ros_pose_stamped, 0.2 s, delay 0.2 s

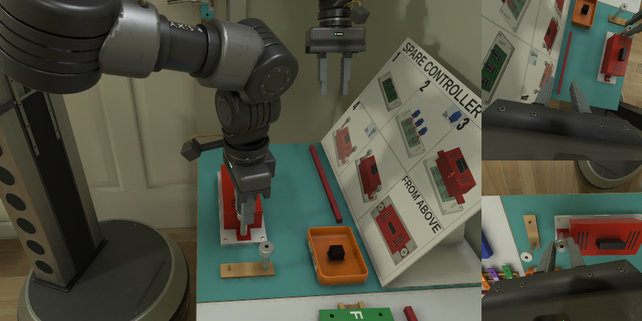R 544 -193 870, 0 0 -100, -57 82 0, 24. L 643 95 982, 16 -40 -90, -93 -38 0, 33. Base. Camera 683 -672 1354, -24 76 -60, 95 31 2
right_pose: {position: {x: 0.5440, y: -0.1933, z: 0.8704}, orientation: {x: -0.296, y: 0.955, z: 0.001, w: 0.001}}
right_gripper: {position: 0.0239}
left_pose: {position: {x: 0.6428, y: 0.0950, z: 0.9820}, orientation: {x: 0.810, y: -0.543, z: 0.186, w: 0.125}}
left_gripper: {position: 0.0331}
base: {forward: 0.0000, left: 0.0000, turn_left: 0.000}

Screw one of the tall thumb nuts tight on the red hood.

right_pose: {position: {x: 0.5432, y: -0.1940, z: 0.8704}, orientation: {x: 0.006, y: 1.000, z: 0.001, w: 0.001}}
right_gripper: {position: 0.0389}
left_pose: {position: {x: 0.6429, y: 0.0947, z: 0.9826}, orientation: {x: 0.810, y: -0.543, z: 0.186, w: 0.125}}
